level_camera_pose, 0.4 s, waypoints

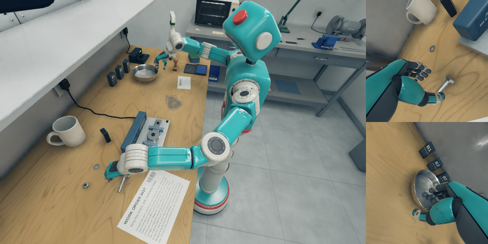R -88 470 830, 0 100 0, -99 0 17, 26, tips 10 15 82, 14 49 83, 3 52 83, -8 54 80, -18 55 72. L -168 519 242, 0 100 0, 99 0 -17, 37, tips 10 -6 83, 14 -53 83, 3 -53 83, -8 -54 80, -19 -55 72. Camera 1550, 5 73 68, 100 -6 0
R478618457500600500401500517026t500500500i500500500m500500500r500500500l500500500 L458630311500600500599500483037t500500500i500500500m500500500r500500500l500500500

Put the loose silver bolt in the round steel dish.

R478618458500600500401500517034t500494500i500504500m500501501r500499500 L458629311500600500599500483018t501482497i500510499m500505499
